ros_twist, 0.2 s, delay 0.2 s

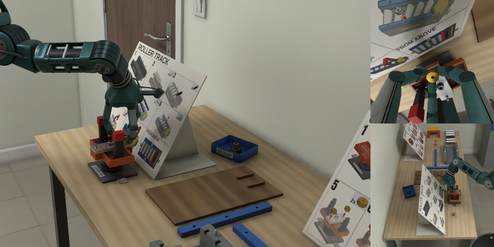R 300 -398 96, 0 0 -100, -99 -13 0, 25, tips 0 -20 152, 18 11 152, -18 10 152. Base. Camera -615 -1254 646, 75 54 -38, 59 -81 1

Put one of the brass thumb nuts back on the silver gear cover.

twist: {linear: {x: 0.001, y: -0.003, z: -0.001}, angular: {x: -0.04, y: 0.00, z: 2.02}}
gripper: {position: 0.031}
thumb: {thumb_x: 0.000, thumb_y: 0.000, thumb_z: 0.000}
index: {index_x: 0.000, index_y: 0.000, index_z: 0.000}
middle: {middle_x: 0.000, middle_y: 0.000, middle_z: 0.000}
cmd_vel: {linear: {x: 0.000, y: 0.000}, angular: {z: 0.00}}
